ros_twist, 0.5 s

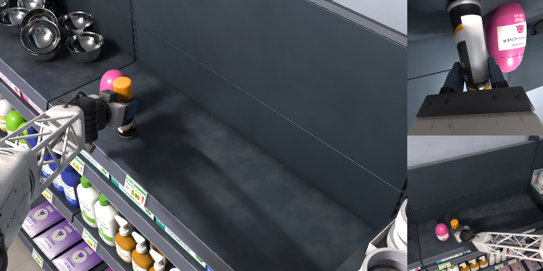R 616 490 103, 85 31 -43, -34 94 0, 47. Camera 43 -408 956, 51 54 -67, 74 -68 2

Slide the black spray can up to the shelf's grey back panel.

twist: {linear: {x: 0.115, y: -0.074, z: 0.001}, angular: {x: 0.01, y: -0.01, z: -0.21}}
gripper: {position: 0.041}
